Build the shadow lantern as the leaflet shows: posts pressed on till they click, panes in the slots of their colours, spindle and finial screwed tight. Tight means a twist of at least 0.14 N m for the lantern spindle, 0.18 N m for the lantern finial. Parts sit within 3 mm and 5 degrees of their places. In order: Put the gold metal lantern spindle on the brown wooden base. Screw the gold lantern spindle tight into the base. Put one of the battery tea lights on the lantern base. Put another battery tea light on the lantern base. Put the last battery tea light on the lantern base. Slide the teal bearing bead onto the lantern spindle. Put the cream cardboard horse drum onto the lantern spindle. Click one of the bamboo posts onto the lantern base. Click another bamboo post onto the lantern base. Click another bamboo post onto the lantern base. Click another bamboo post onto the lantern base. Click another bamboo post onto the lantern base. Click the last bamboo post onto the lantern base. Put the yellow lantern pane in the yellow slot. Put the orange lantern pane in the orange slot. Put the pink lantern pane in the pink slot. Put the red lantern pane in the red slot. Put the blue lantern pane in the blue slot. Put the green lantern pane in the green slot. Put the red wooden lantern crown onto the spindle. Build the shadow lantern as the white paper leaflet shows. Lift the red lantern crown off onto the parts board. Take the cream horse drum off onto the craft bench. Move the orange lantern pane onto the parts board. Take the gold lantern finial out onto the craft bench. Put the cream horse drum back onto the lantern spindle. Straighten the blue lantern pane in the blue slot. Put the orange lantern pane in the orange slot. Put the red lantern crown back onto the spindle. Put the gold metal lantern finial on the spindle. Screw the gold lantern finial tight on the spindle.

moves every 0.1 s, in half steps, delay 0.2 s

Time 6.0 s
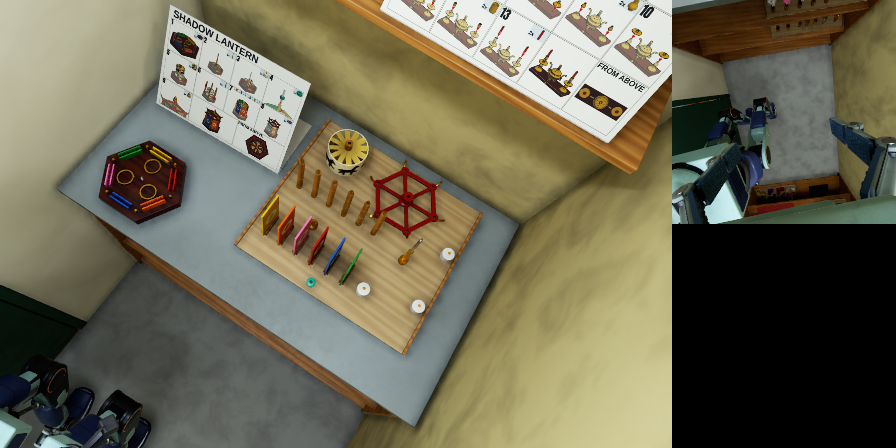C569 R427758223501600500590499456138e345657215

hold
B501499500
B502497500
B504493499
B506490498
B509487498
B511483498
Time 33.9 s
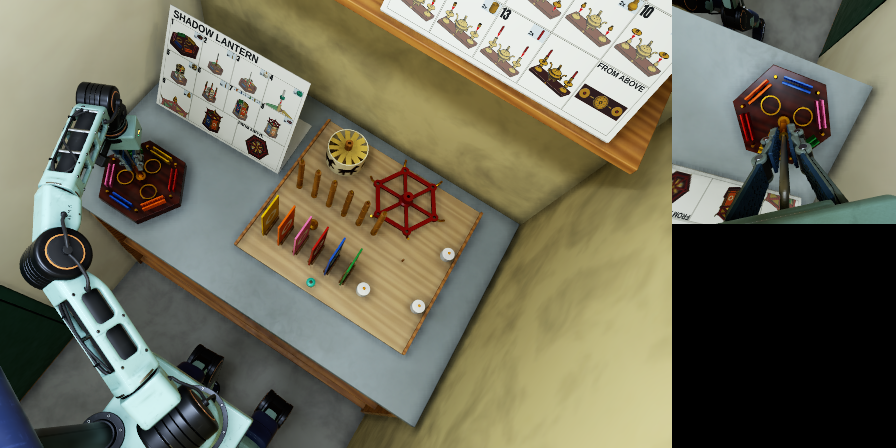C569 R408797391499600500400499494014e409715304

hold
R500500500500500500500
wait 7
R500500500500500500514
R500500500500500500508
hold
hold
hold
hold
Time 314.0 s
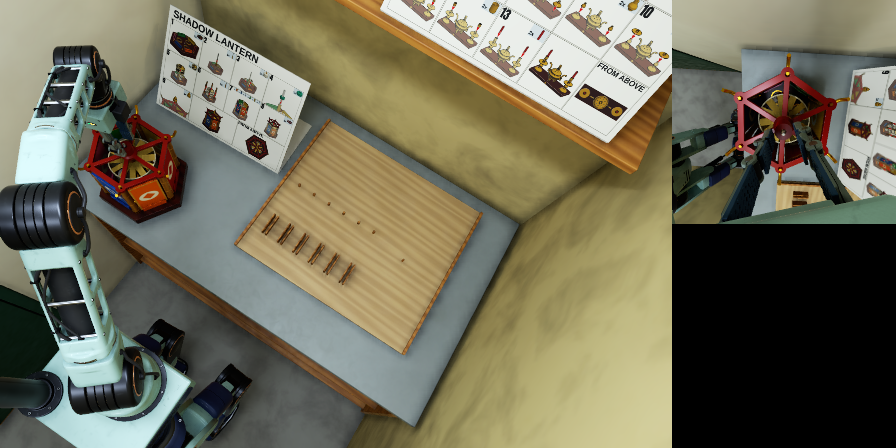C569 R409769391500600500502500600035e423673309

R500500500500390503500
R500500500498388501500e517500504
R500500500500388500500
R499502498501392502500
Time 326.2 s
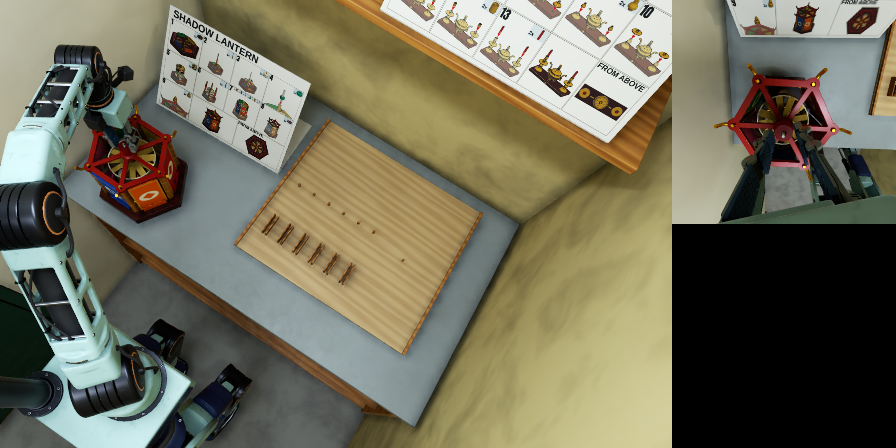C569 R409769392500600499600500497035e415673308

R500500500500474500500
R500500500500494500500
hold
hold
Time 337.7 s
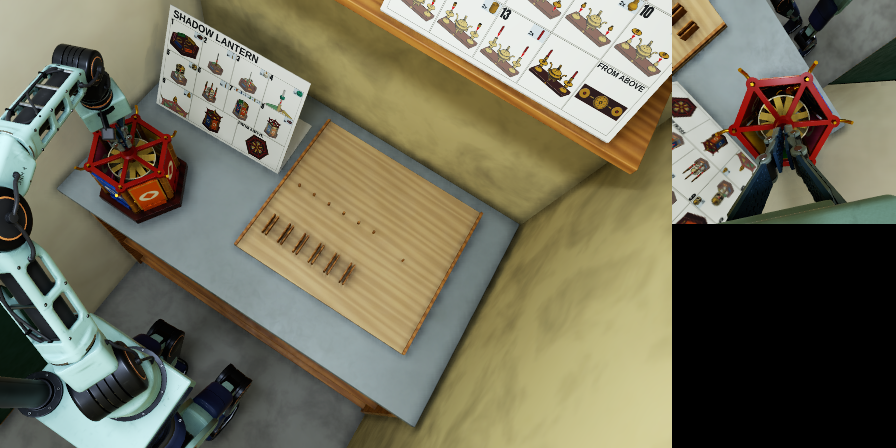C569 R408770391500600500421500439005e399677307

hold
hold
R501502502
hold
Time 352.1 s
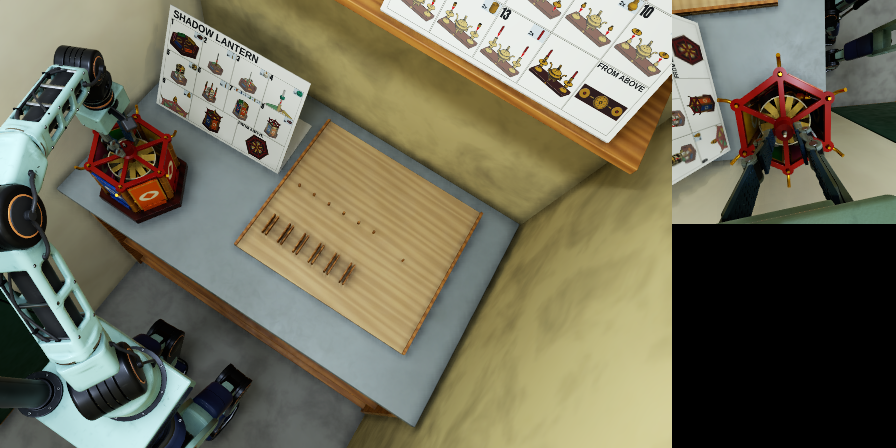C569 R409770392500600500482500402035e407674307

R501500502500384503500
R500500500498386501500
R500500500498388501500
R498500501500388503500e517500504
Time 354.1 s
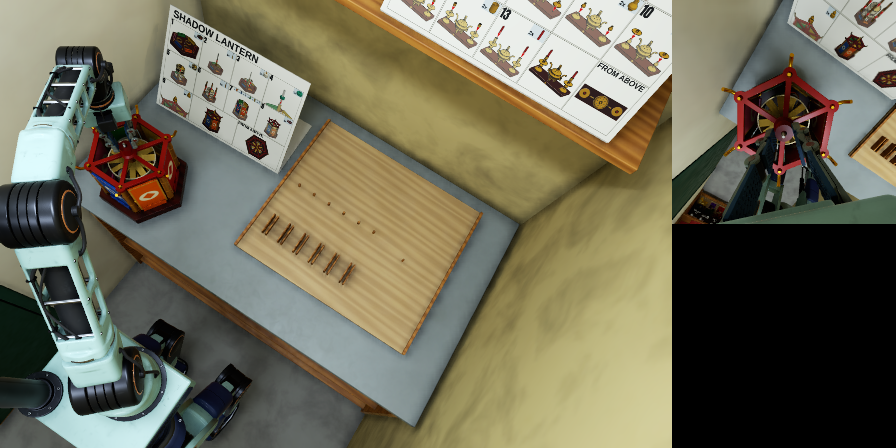C569 R409770391500600500598500520029e418673309

R502498499500606497500
R503500497500610497500
R502500499499610498500
R502500499499610498500
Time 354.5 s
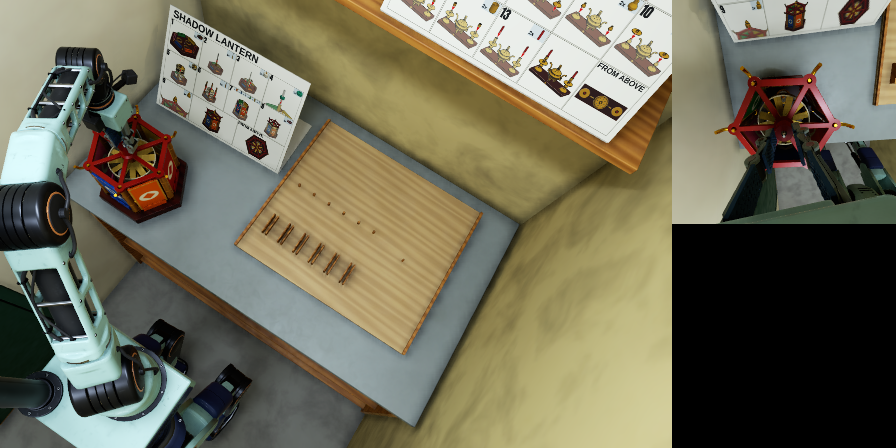C569 R409770391500600500584500446030e414673308

R500498500500596497500
R500500497499582498500e475504498
R499502498500564500500
R499502498500550500500
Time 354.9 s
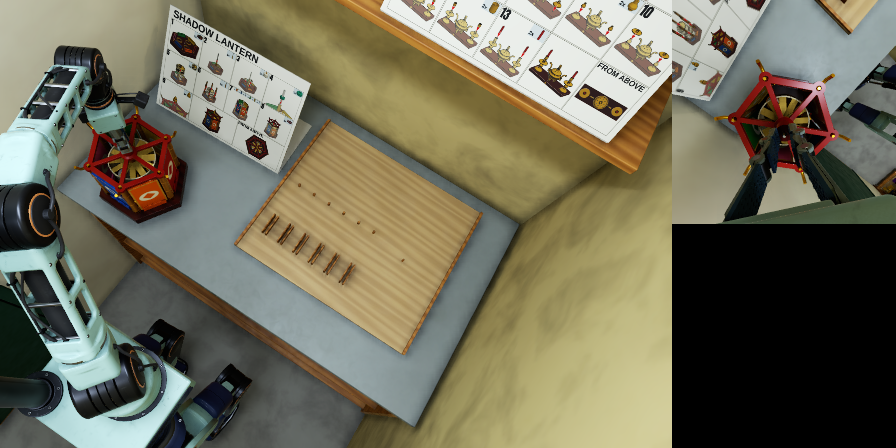C569 R409769391500600500522500403005e409674307

R497502500500534500500
hold
hold
R500502500500504500500
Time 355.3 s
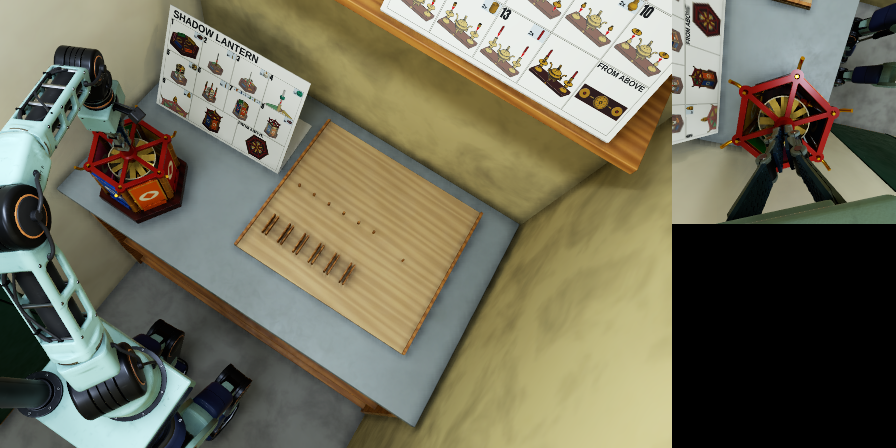C569 R409770391500600500490500401005e407674307

R498502501500524500500
R498502501499544498500
R498502501499550498500
R498502501500546500500
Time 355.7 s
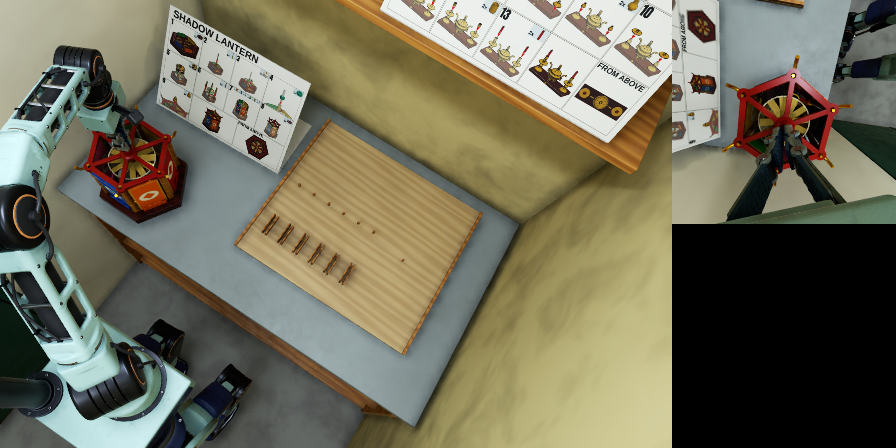C569 R409770391500600500477500403005e406675307

R498504501500528500500
hold
hold
R500504503500524500500
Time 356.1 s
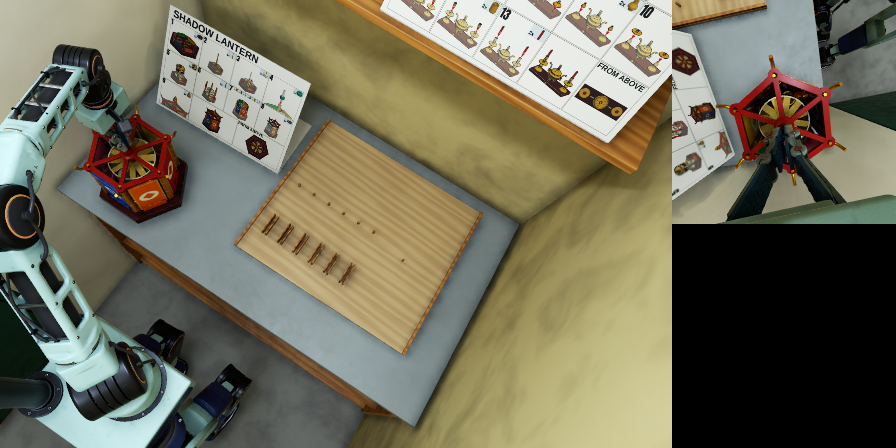C569 R409770391500600500452500412005e404675307

R500504503501548502500
R500504503501552502500
R501504504500544500500
R501504504500526500500
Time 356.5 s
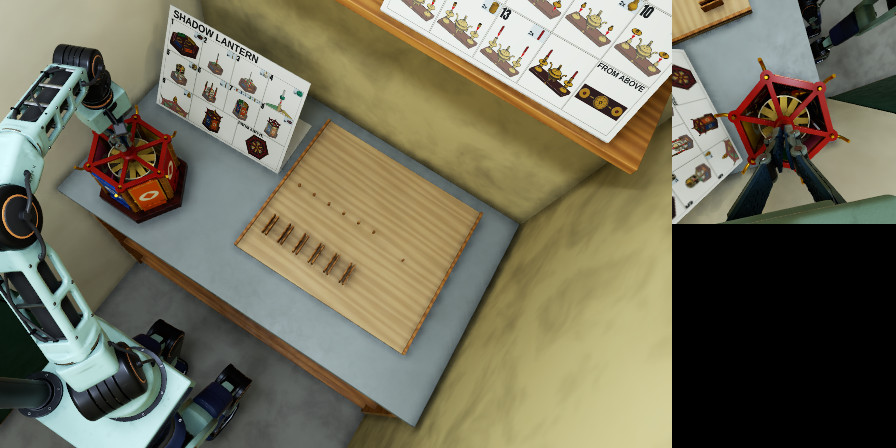C569 R409770391499600500433500426005e403676307

R503504503502510499500
hold
hold
R501500502500500500500
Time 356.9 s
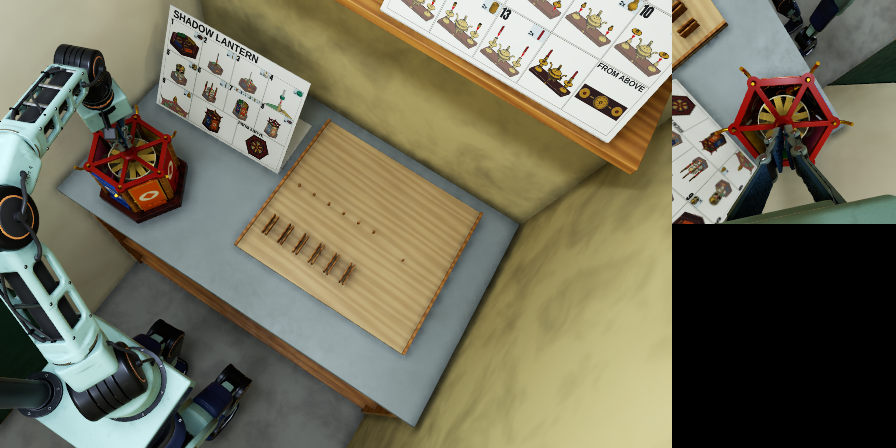C569 R409770391500600500421500438005e402676307

hold
hold
hold
R500500500
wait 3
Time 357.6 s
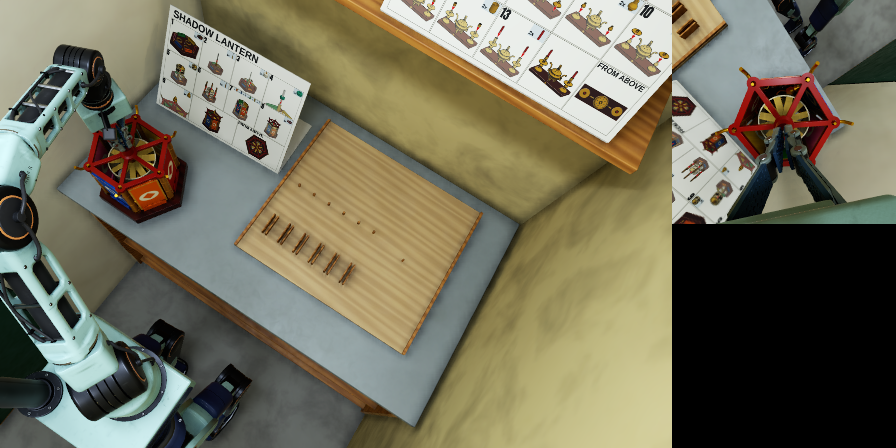C569 R409770391500600500421500438005e402676307

R500500500500500500529
hold
hold
hold
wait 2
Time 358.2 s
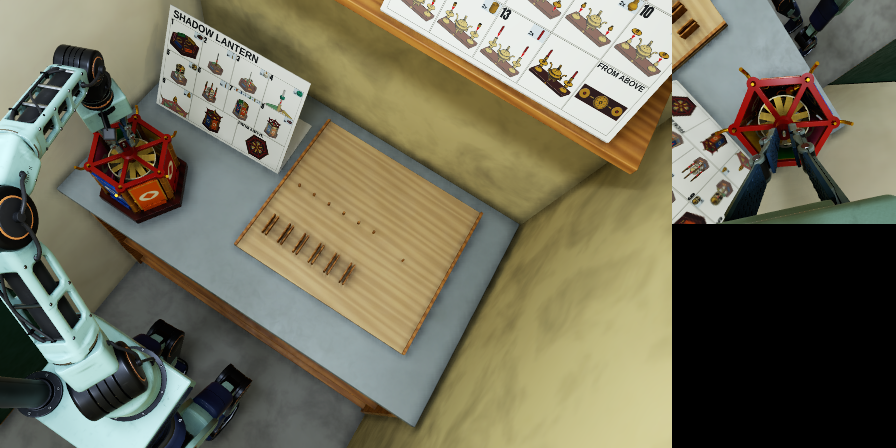C569 R408769391500600500421500438032e402676307

hold
R501502502500474500500
R501504502500436500500
R503502503500410500500
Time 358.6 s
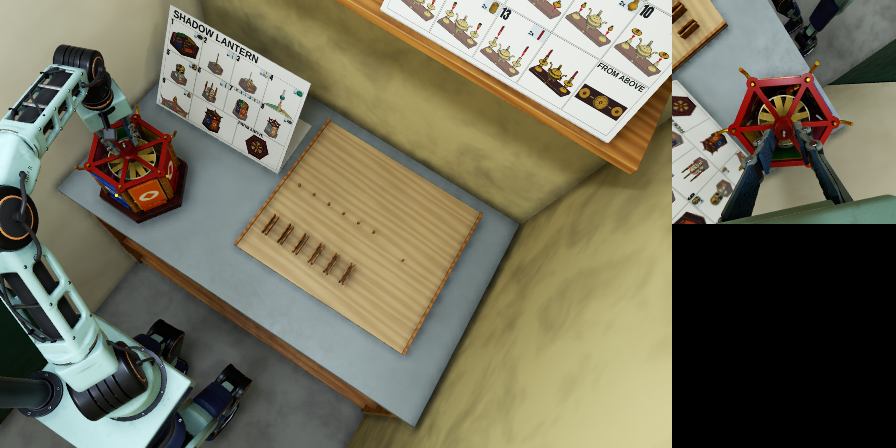C569 R409770391500600500427500432035e402676307

R501500502500396500500
R502500499498388501500
R502502499498388501500
R501502502501386502500
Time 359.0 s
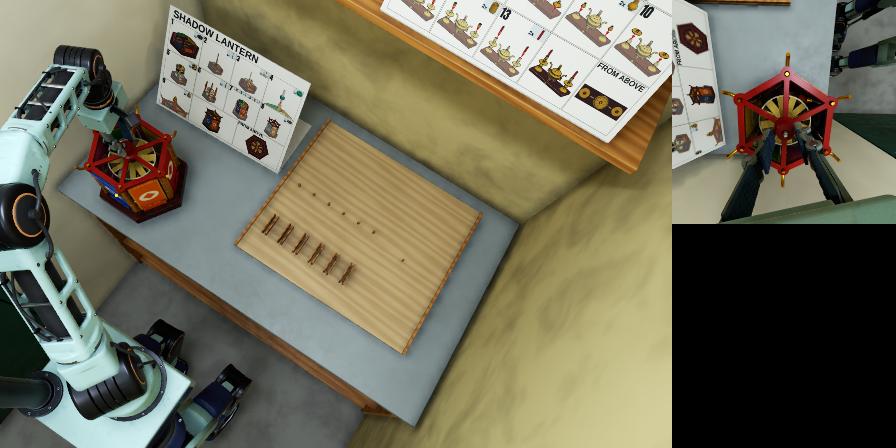C569 R409770391500600500493500400035e408674308

R500500500501386502500
R500498500498388501500
R500500500498388501500
R500502500501386502500
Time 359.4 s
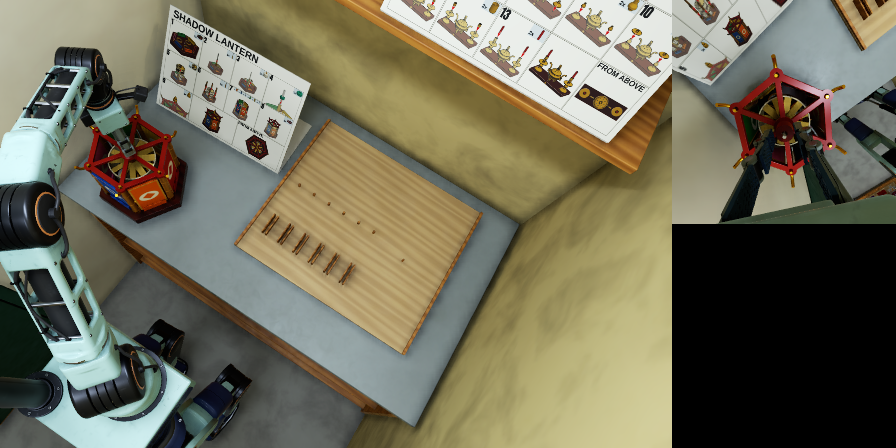C569 R409770392500600500572500431035e414673308

R500502500501388502500e516498500
R500500500498396501500
R500500500498412501500
R500500500500442500500
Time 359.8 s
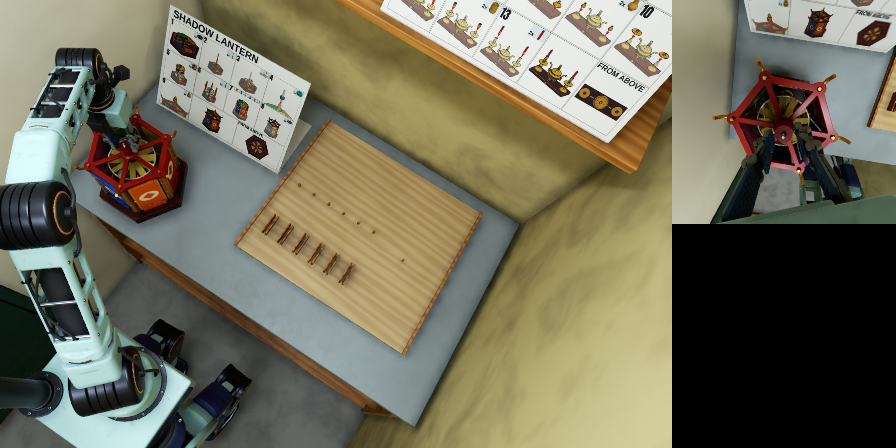C569 R409770392500600500600500507035e418673309

R500500500500478500500
R500500500500496500500
hold
R500500500500500500465
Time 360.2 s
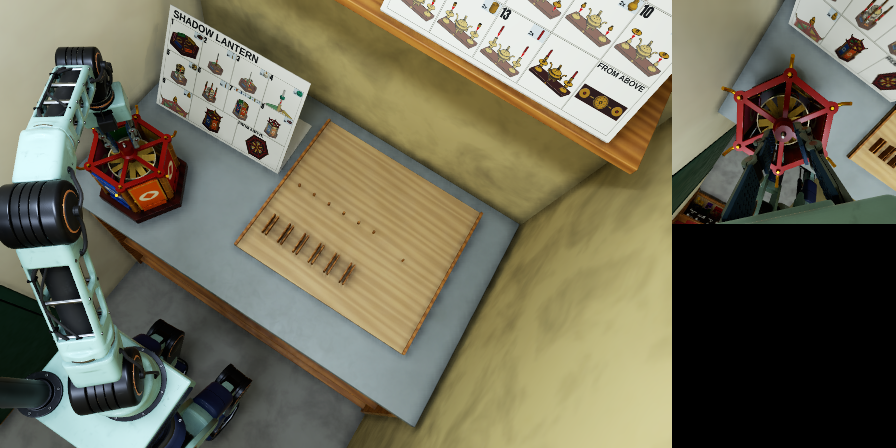C569 R409770392500600500595500533035e419673309

hold
hold
hold
hold
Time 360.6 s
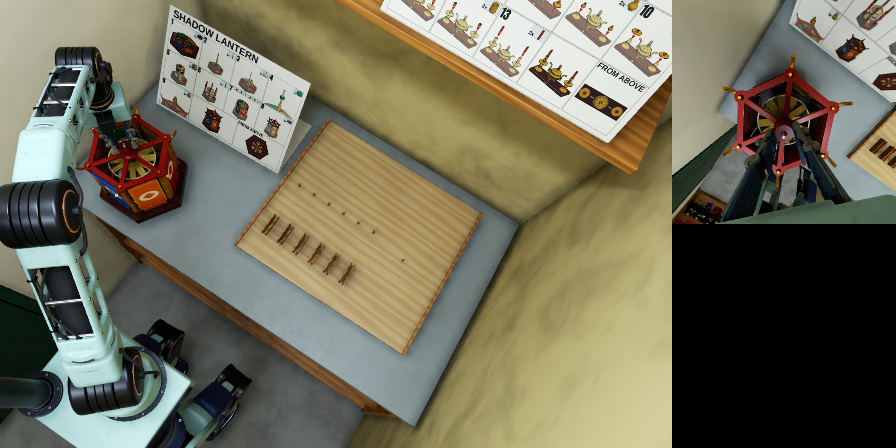C569 R409770392500600500594500533029e419673309

R502500499500524500500
R502498499500560500500
R503498500502588499500
R502500499500602497500
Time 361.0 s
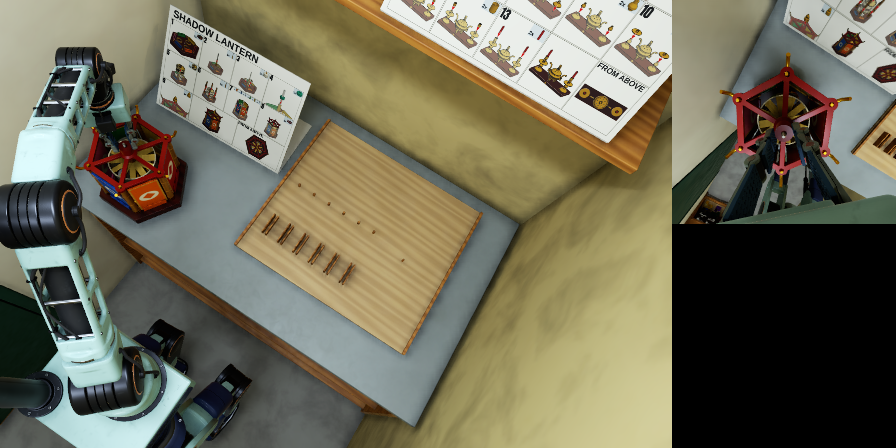C569 R409770391499600500599501512030e418673309

R502500499500608497500
R503498500500608497500
R503498497499610498500
R500500497500610500500
